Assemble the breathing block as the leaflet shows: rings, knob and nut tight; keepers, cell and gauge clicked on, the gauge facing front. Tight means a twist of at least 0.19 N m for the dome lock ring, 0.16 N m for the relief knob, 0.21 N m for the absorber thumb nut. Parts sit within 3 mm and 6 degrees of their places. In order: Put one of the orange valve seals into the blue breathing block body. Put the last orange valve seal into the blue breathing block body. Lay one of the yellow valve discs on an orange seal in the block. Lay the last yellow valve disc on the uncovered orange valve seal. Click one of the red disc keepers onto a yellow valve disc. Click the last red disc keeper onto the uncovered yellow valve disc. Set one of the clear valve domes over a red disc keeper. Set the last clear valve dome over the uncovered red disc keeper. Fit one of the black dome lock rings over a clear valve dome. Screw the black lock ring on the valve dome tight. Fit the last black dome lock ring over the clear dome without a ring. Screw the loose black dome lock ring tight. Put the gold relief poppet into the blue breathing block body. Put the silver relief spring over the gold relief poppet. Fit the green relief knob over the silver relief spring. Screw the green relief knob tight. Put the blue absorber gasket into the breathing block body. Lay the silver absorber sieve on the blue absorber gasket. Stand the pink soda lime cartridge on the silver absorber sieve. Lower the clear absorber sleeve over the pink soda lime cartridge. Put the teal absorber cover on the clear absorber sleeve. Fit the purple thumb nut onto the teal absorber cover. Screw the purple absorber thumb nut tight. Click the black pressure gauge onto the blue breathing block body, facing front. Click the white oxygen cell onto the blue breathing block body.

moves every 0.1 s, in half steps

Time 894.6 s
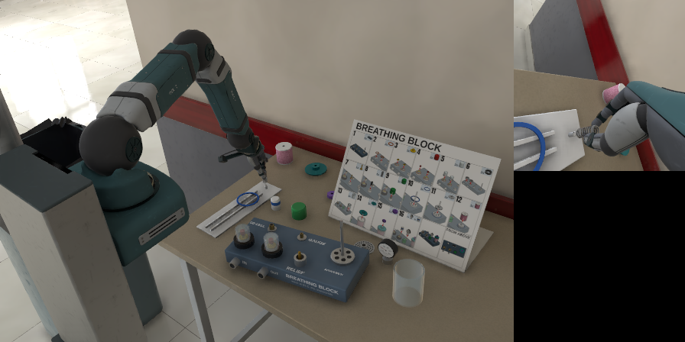C533 R482728604524597498511500599005t515531624i516558625m507545565e454598540

R502464490
R509460471500502500500
R514460452500506500500
R518468434500508500500
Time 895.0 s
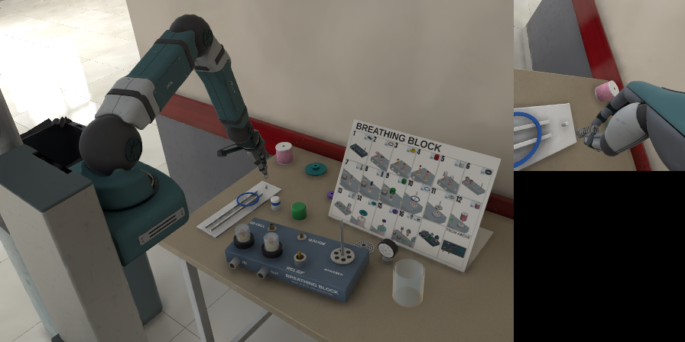C533 R484721598524597497513500599005t515531624i516558625m507545565e455589537

R520480426498510500500
R520488424498510502500
R522490424500512500500
R522490424500512500500
